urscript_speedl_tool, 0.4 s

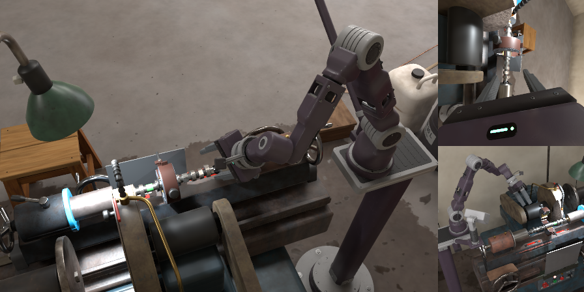R -13 845 654, -48 76 43, -49 -64 59, 63. Camera 1928, 0 77 64, 100 0 0

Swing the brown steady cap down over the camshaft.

speedl(in_tool([0.120, -0.039, 0.044, -0.31, 0.10, -0.18]), a=5)
rq_move(120)
